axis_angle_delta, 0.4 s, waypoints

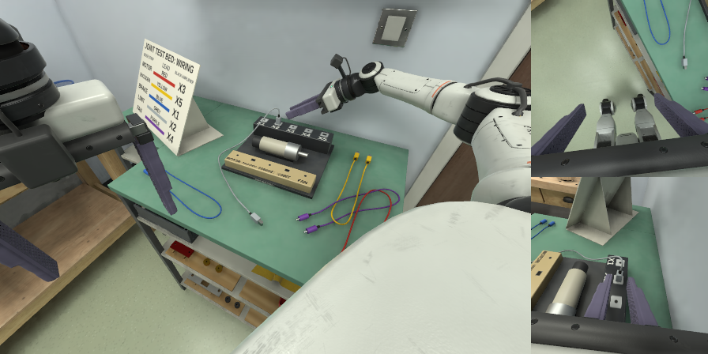R 608 -573 119, 75 34 -57, 41 -91 0, 28. L 373 -10 245, 0 0 -100, 0 -100 0, 128. Base. Head -40 44. Camera 133 -53 489, 55 -47 -69, -65 -76 0

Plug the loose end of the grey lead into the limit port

right position: -1.0 5.2 2.5; rotation: 0.28 0.95 0.14 17.8
left position: 0.0 0.0 0.0
base: 0.0 0.0 0.0
